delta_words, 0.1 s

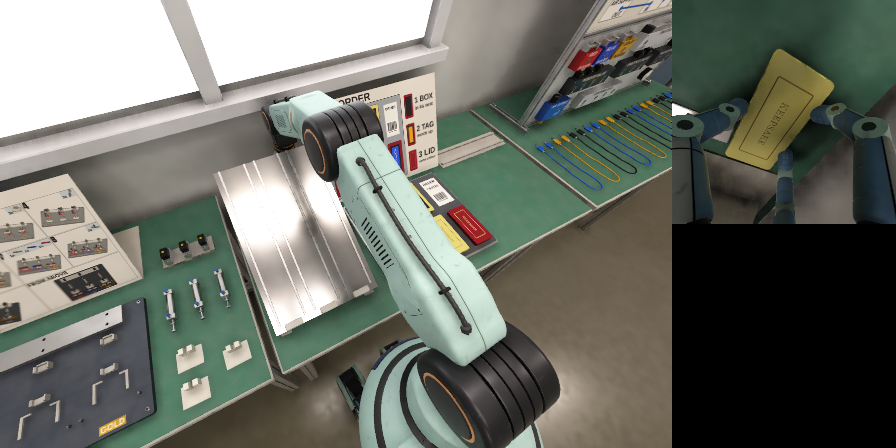R -148 676 623, -1 100 2, -42 -2 91, 67, tips 0 -48 147, 32 20 146, -32 20 146. Base. Head -28 56. Camera 1516, 0 83 56, 100 0 0

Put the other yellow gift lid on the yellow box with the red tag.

R left 4 up 6 away 2 tipaway 1 tipleft 1 close 14t500511498i501493499m499493499 B500500500
